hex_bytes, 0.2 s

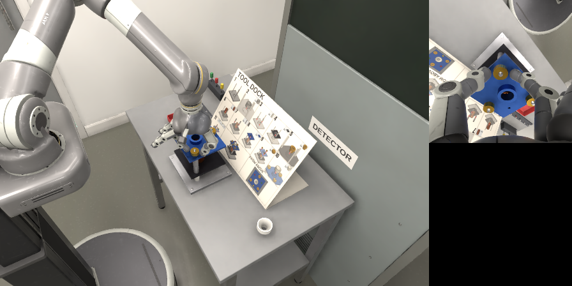R -69 787 668, 0 100 0, -95 0 30, 34, tips 0 -30 176, 30 124 157, 0 27 179, -30 125 157. Base. Camera 1792, 0 75 66, 100 1 0

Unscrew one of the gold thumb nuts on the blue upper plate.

7FA80182A7FD805ACAC6E800800800800800800800800800800800800800800800
